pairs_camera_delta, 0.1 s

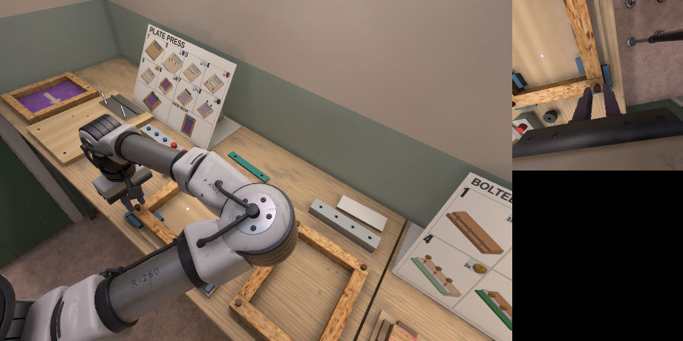R -307 83 662, -8 67 74, -61 55 -57, 21. Base. Camera 644, 8 -66 -74

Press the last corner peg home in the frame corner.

position x=+0 y=+0 z=+0 | base forward=+0 left=+0 turn_left=+0.0
